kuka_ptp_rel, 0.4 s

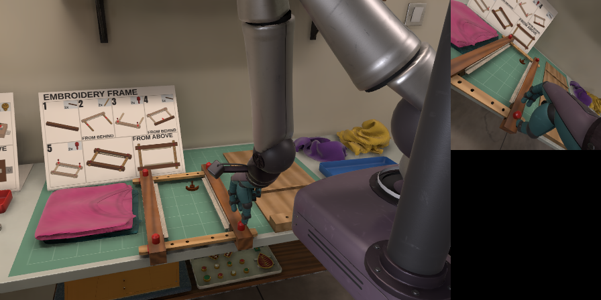R joints -56 46 -19 137 31 -31 21, 368 148 82, 3 0 -100, 99 -11 3, 36, tips 15 21 124, 24 72 125, 6 72 125, -10 40 66, -22 39 60. Torso joints 770. Base. Camera -244 441 538, 85 -35 -40, -37 -93 2

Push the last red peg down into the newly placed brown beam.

PTP_REL {A1 0.32, A2 -1.86, A3 -0.67, A4 1.11, A5 -0.70, A6 0.48, A7 -0.59}
GRIP(53.6)
SET_thumb({thumb_x 0.1, thumb_y -14.2, thumb_z 0.0})
SET_index({index_x 0.1, index_y 14.2, index_z 0.5})
SET_middle({middle_x 0.0, middle_y 14.1, middle_z 0.0})
